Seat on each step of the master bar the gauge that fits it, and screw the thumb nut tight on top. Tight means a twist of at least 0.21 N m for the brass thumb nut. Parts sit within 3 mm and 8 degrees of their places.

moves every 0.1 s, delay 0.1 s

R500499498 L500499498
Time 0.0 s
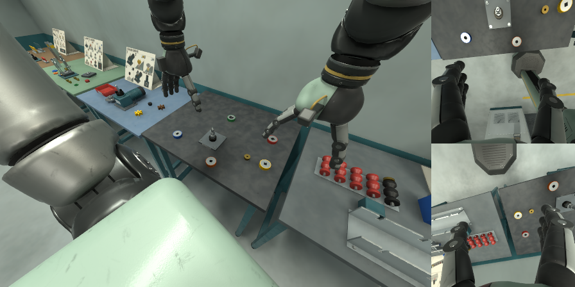C547 R549560306500600500430500572126t500425645i523574647m500574647r477574647e574481233 L474563362500600500570500428126t500576645i523426647m500426647r477426647e419483308 E545547

B501503504
B504509513
B508519525
B512529538
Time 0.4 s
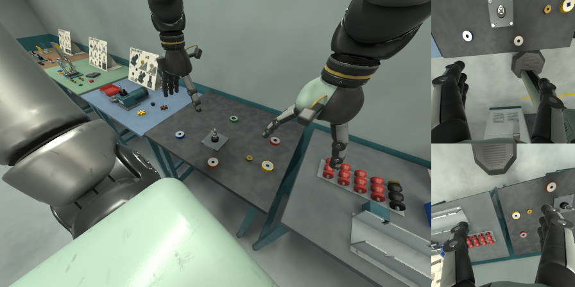C547 R548560307500600500430500572126t500425645i523574647m500574647r477574647e573481235 L474562362500600500570501428126t500576645i523426647m500426647r477426647e418483310 E545547

B515537548
B518544558
B520549565
B521553571
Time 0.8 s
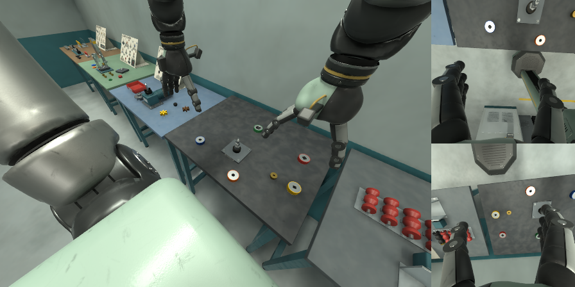C547 R549560307500600500430500572126t500425645i523574647m500574647r477574647e573481233 L474563362500600500570500428126t500576645i523426647m500426647r477426647e418483308 E545547

B521556575
B521557576
B521556574
B520554571
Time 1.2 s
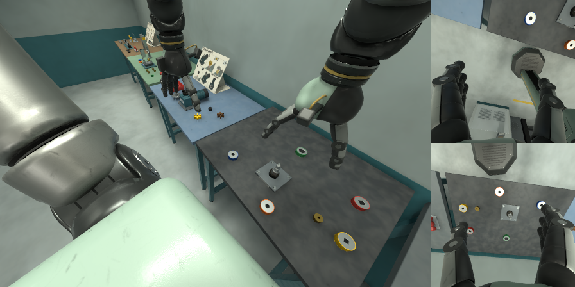C547 R548560306500600500430500572126t500425645i523574647m500574647r477574647e574481232 L474563362500600500570500428126t500576645i523426647m500426647r477426647e418483308 E545547

B518549565
B516541556
B515535548
B511526536
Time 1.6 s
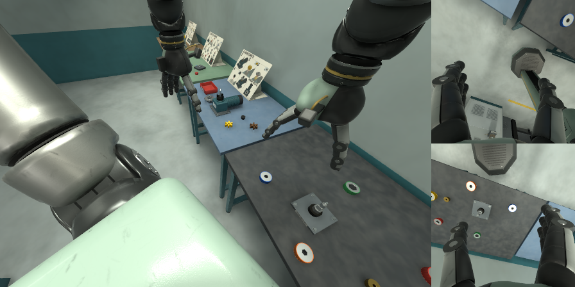C547 R549560306500600500430501572126t500425645i523574647m500574647r477574647e575481231 L474563361500600500570500428126t500576645i523426647m500426647r477426647e419483307 E545547

B507517523
B503508510
hold
hold
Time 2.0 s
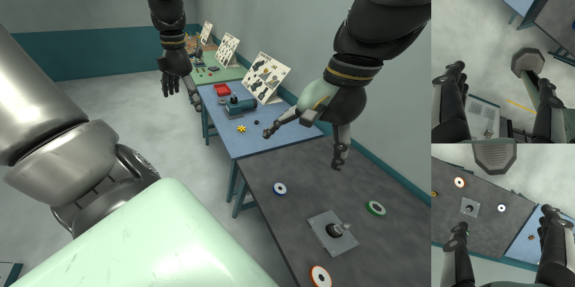C547 R549560306500600500430501572126t500425645i523574647m500574647r477574647e575481231 L474563361500600500570500428126t500576645i523426647m500426647r477426647e419483307 E545547

hold
hold
hold
hold
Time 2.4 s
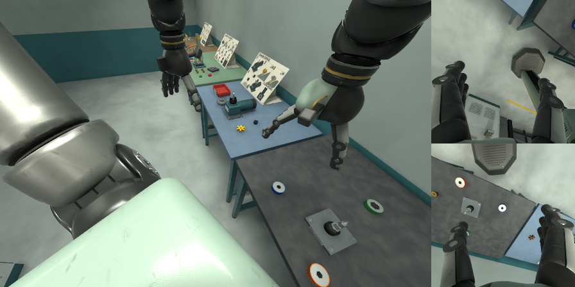C547 R549560307500600500430500572126t500425645i523574647m500574647r477574647e574481233 L474563362500600500570500428126t500576645i523426647m500426647r477426647e418483309 E545547

hold
hold
hold
hold
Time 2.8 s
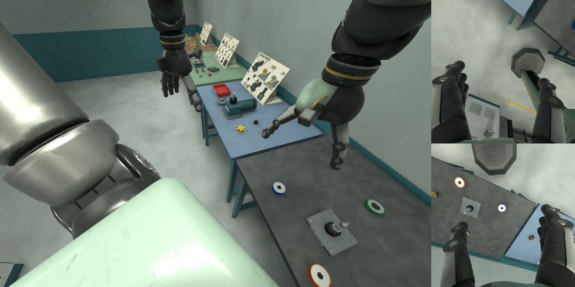C547 R549560306500600500430500572126t500425645i523574647m500574647r477574647e574481233 L474563362500600500570500428126t500576645i523426647m500426647r477426647e419483308 E545547

E489500
E467501
E436502
E404504
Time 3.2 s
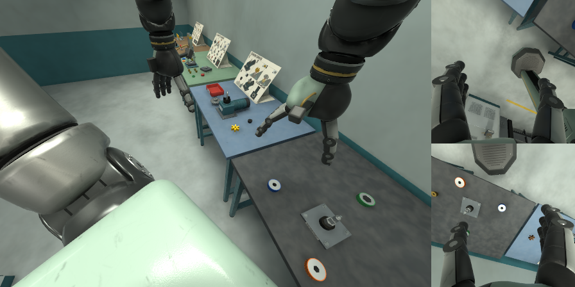C547 R540560312500600500422500563126t500425645i523574647m500574647r477574647e574481241 L459563358500600500578500437126t500576645i523426647m500426647r477426647e410483298 E538548

E377504
E357505
E346505
E345505
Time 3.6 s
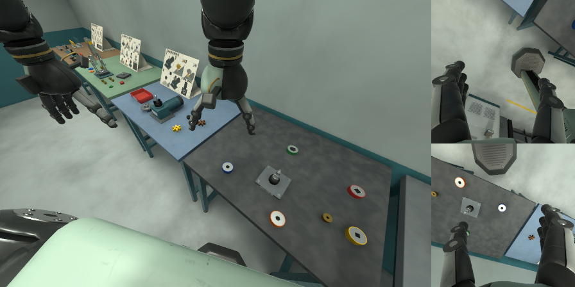C548 R489560321500600500400500510126t500425645i523574647m500574647r477574647e556481281 L397562315500600500600500490126t500576645i523426647m500426647r477426647e388483239 E505549

E354505
E372505
E398504
E431502
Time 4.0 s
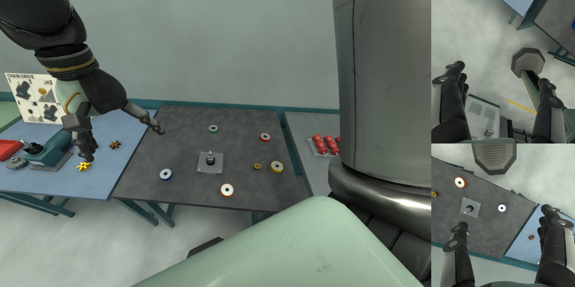C549 R442560301500600500412500453126t500425645i523574647m500574647r477574647e520480305 L368562245500600500588500547126t500576645i523426647m500426647r477426647e403482177 E471550

hold
hold
hold
hold
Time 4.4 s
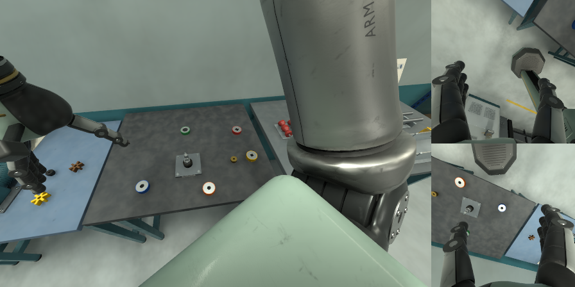C550 R433560293500600500418500442126t500425645i523574647m500574647r477574647e510480307 L367562228500600500582500558126t500576645i523426647m500426647r477426647e411482165 E464550

hold
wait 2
R504501509t500503500i500497500m500497500r500497500
R506504521t500506500i500494500m500494500r500494500
R509508533t500509500i500491500m500491500r500491500
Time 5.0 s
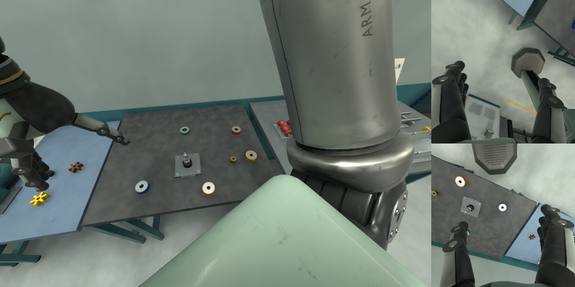C549 R434560298500600500418500442125t500427645i523571647m500571647r477571647e512481309 L367562228500600500582500558126t500576645i523426647m500426647r477426647e411482166 E464550

R511511543t500511500i500490500m500490500r500490500
R512515547t500510500i500489500m500489500r500489500
R512517547t500508500i500489500m500489500r500489500
R512520545t500506499i500489499m500489499r500489499e507508516
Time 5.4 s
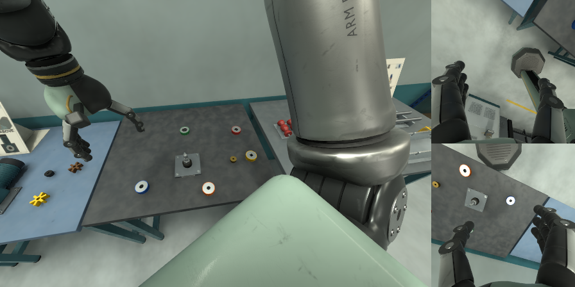C550 R439567317500600500418500442101t500439646i523558647m500558647r477558647e516484317 L367562228500600500582500558126t500576645i523426647m500426647r477426647e411482165 E464550

R512522545t500506499i500489499m500489499r500489499
R512524545t500506500i500496500m500496500r500496500
R511524545t500507499i500496500m500496500r500496500
R511526545t500509499i500497500m500497500r500497500
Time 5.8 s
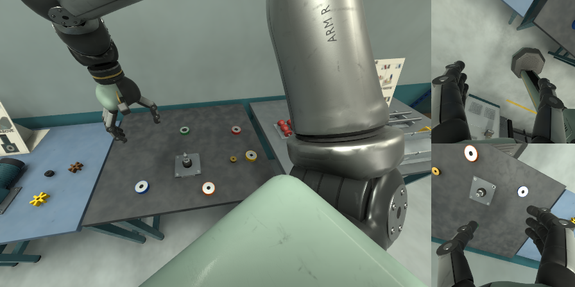C550 R444577337500600500418500442087t500445645i523550646m500550646r477550646e519489325 L367562228500600500582500558126t500576645i523426647m500426647r477426647e411482165 E464550

R511526544t500501500
R509526542t500510501i500491500m500491500r500491500e498521520
R509528542t500500501i500499500m500499500r500499500e497528524
R510530542t500504500e497530523
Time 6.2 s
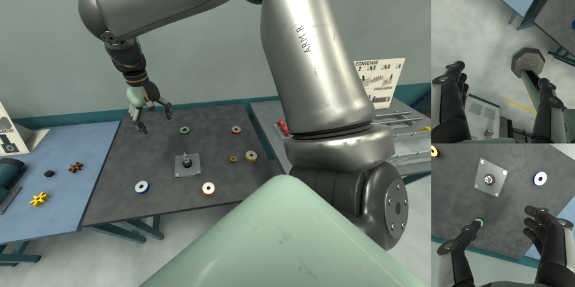C550 R448590356500600500418500442074t500451646i523543646m500543646r477543646e519499334 L367562228500600500582500558126t500576645i523426647m500426647r477426647e411482165 E464550

R510531542e497531521
R511532541e496531519
R511532539e495528515
R510533539e494532515
